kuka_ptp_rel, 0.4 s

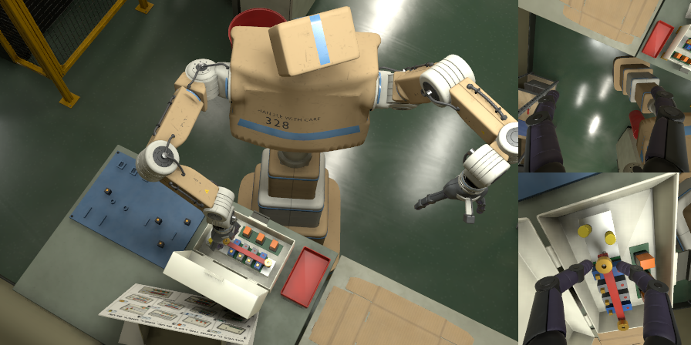R joints 100 21 -125 102 -57 3 30, 372 -204 112, -1 0 -100, -75 66 0, 33, tips 0 -25 145, 0 25 146. L joints 155 3 142 69 85 77 -42, 378 375 517, 0 0 -100, 0 -100 0, 126, tips 0 75 146, 0 -74 147. Torso joints 649. Base. Camera 882 -37 1718, -43 -5 -90, -8 100 -1

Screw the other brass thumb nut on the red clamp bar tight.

R: PTP_REL {A1 0.54, A2 -0.02, A3 -1.04, A4 0.73, A5 1.23, A6 -0.41, A7 -45.32}
R: GRIP(32.8)
L: PTP_REL {A1 -0.04, A2 -0.08, A3 -0.13, A4 0.02, A5 0.07, A6 -0.13, A7 -0.03}
